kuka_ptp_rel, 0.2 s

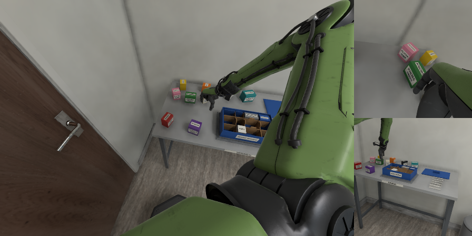R joints -53 128 99 -5 123, 514 -405 109, -3 0 -100, 100 9 -3, 45, tips 15 6 125, 15 88 126, 7 43 74, -10 40 66. Torso joints 715. Base. Head -25 52. Camera 118 -33 643, 56 -26 -79, -42 -91 0

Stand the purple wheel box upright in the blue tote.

PTP_REL {A1 3.28, A2 -2.30, A3 5.87, A4 2.13, A5 -11.36}
GRIP(52.2)
